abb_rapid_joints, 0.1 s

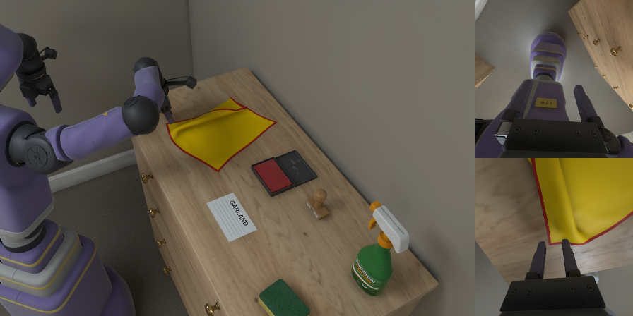R joints -21 119 28 108 98 -77 88, 374 -317 900, 14 -20 -97, -82 -57 0, 26. L joints 120 8 -69 114 119 -102 113, 224 -35 988, 0 0 -100, 0 -100 0, 68. Torso joints 235. Camera -471 -773 1756, 65 19 -74, 30 -95 1
T_ROB_R: MoveAbsJ [-21.1,118.7,28.4,107.7,97.6,-77.1,88.3], vmax, fine, tool0;
T_ROB_R: g_MoveTo 26.0;
T_ROB_L: MoveAbsJ [120.0,8.3,-68.6,114.0,119.1,-102.3,112.9], vmax, fine, tool0;
T_ROB_L: g_MoveTo 68.0;
Set_torso [234.8];

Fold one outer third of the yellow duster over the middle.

T_ROB_R: MoveAbsJ [-23.4,118.9,27.8,107.7,96.2,-74.6,89.1], vmax, fine, tool0;
